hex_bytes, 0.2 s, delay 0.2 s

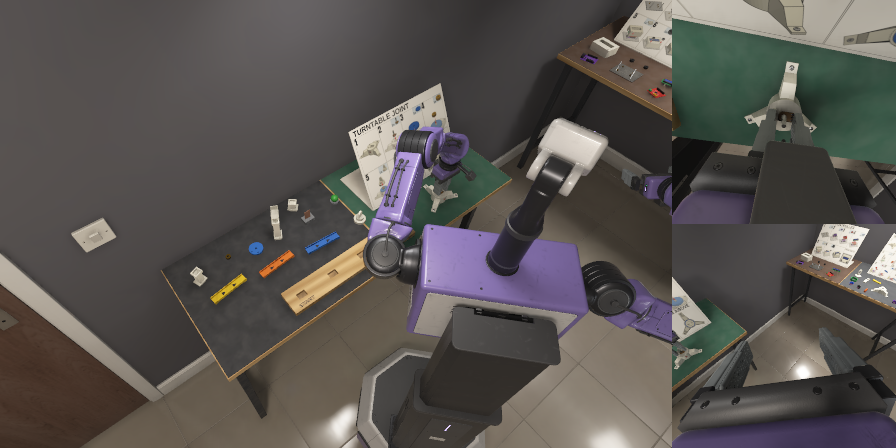R 799 828 765, 20 50 84, 97 -19 -11, 94. L 372 1183 1021, -1 100 0, 80 0 60, 24. Base. Camera 1233, 0 81 59, 100 0 0

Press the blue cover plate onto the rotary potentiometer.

8008008008008008000008835FB7B16E7886751A1C800800800
